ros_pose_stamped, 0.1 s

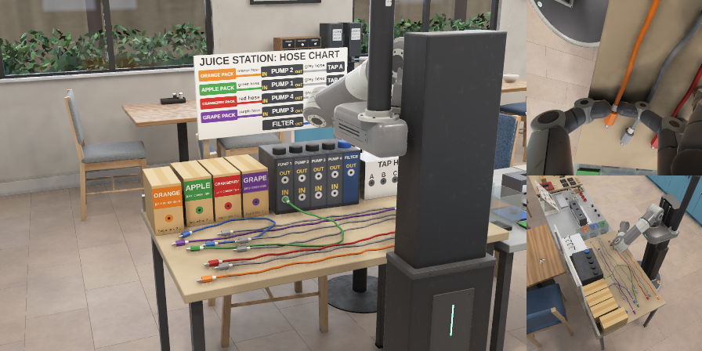R 231 -252 803, 9 -10 -99, 95 31 5, 7, tips 0 -17 156, 30 120 161, 0 13 159, -30 113 166. Base. Camera -1181 764 1508, 92 -28 -29, -30 -96 -2
pose: {position: {x: 0.2314, y: -0.2523, z: 0.8027}, orientation: {x: 0.587, y: 0.807, z: -0.014, w: 0.064}}
gripper: {position: 0.0069}
thumb: {thumb_x: 0.0000, thumb_y: -0.0169, thumb_z: 0.1560}
index: {index_x: 0.0303, index_y: 0.1200, index_z: 0.1607}
middle: {middle_x: 0.0000, middle_y: 0.0133, middle_z: 0.1587}
ring: {ring_x: -0.0303, ring_y: 0.1135, ring_z: 0.1662}
base: {forward: 0.0000, left: 0.0000, turn_left: 0.000}

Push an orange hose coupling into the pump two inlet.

pose: {position: {x: 0.2304, y: -0.2527, z: 0.8019}, orientation: {x: 0.587, y: 0.807, z: -0.018, w: 0.062}}
gripper: {position: 0.0004}
thumb: {thumb_x: 0.0000, thumb_y: -0.0028, thumb_z: 0.1485}
index: {index_x: 0.0303, index_y: 0.1120, index_z: 0.1667}
middle: {middle_x: 0.0000, middle_y: -0.0110, middle_z: 0.1431}
ring: {ring_x: -0.0303, ring_y: 0.1055, ring_z: 0.1712}
